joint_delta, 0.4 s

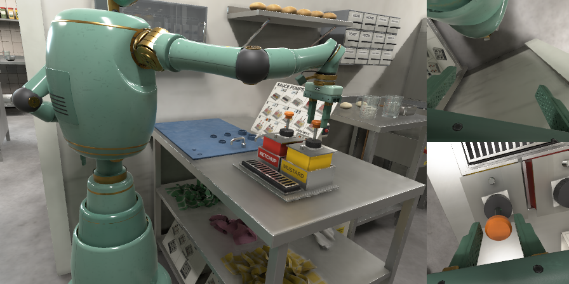R joints 46 84 -32 75 125 -121 49, 380 -636 1057, 0 1 -100, 34 94 1, 44. L joints -50 -6 7 124 25 -80 45, 70 262 711, 1 2 -100, -53 85 1, 110. Torso joints 372. Base. Camera -521 -974 1271, 72 62 -32, 66 -75 5

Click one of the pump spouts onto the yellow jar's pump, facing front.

R560490501513543397580500 B500500500
